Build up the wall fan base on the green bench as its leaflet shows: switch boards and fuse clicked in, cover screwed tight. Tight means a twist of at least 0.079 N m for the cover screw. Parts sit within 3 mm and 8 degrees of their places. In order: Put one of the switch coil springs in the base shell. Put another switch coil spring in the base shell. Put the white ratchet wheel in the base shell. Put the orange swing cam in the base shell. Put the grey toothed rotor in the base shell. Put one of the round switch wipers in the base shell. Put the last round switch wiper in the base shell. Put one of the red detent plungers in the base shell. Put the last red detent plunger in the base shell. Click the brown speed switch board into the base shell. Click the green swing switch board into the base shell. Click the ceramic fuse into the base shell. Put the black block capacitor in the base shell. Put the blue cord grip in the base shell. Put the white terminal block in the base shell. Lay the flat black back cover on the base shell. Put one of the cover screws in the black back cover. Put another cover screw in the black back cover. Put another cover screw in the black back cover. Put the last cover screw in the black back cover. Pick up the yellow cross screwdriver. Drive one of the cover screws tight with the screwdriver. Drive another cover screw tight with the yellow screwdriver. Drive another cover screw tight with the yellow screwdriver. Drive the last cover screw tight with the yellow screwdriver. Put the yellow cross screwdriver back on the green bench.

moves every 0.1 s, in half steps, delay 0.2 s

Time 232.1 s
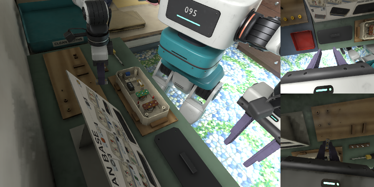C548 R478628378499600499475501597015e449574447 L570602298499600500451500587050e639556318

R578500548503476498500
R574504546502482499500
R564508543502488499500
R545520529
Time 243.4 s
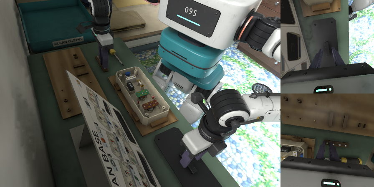C548 R472641416500600499453500588017e448580488 L552638306500600501587499549040e627567313

hold
R500502500 L499502498500500500489
R503504500 L500506497
R504508502 L502510499
R503508500 L502512499
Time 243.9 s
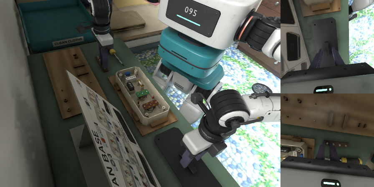C548 R472642416500600499453501588017e448580488 L553638306500600501587499549037e627567313

R501506502 L499512498
R500506500 L499512498
R500506500 L500512500
R500506500 L500510500
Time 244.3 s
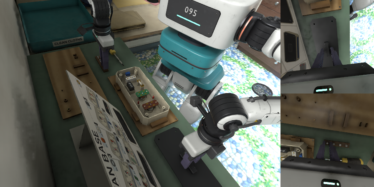C548 R473643417500600499453501588017e448580489 L553641306500600501587499549029e627568313

R500506500 L500508500
L500506500
R498504501 L500506500
L500506500
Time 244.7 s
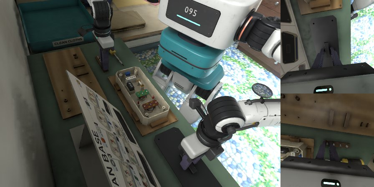C548 R473645417500600499453500588017e448581489 L553643306500600501587499549029e627569313

R500502500
R500502500 L500502500
hold
R500502500
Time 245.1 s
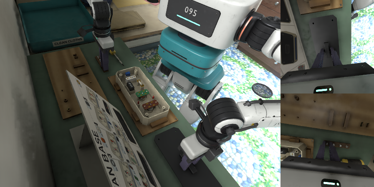C548 R473645417500600499453501588017e448581489 L553644306500600501587499549029e627569313

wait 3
R502500499500500500497 L501502502500500500496
R502500499500500500483 L501502502500500500470
R502500499
hold
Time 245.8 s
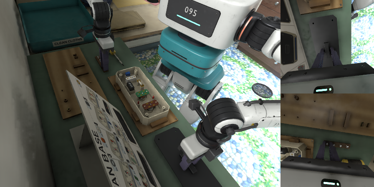C548 R473646417500600499453501588017e448581489 L553644306500600501587499549029e627569313

hold
hold
hold
hold
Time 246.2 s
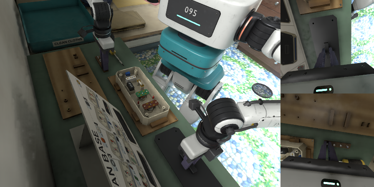C548 R473646417500600499453501588008e448581488 L553644306500600501587499549017e627569313

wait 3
L500496500
R500498500 L500492500
R500496500 L500484500
R500494500 L501478502
R500492500 L500470500
R500490500 L500464500
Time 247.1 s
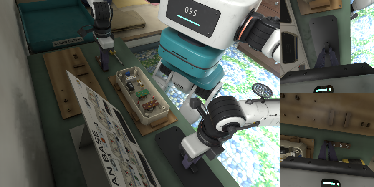C548 R473645417500600499453501588008e448581488 L553642306500600501587499549017e627569313

R500488500 L498458501e498478501
R500486500 L498452501
R500486500 L497448502
R500486500 L496450508
